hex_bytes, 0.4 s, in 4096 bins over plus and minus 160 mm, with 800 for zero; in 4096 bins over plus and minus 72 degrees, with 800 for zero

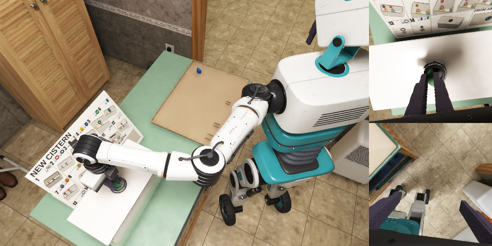R 591 670 876, 0 100 0, 98 0 21, 128. L -243 808 290, 1 100 1, 44 -1 90, 14. Base. Camera 1849, 0 83 55, 100 0 0

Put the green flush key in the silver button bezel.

8008008008008008000007FD80A872800800800FFF800800800
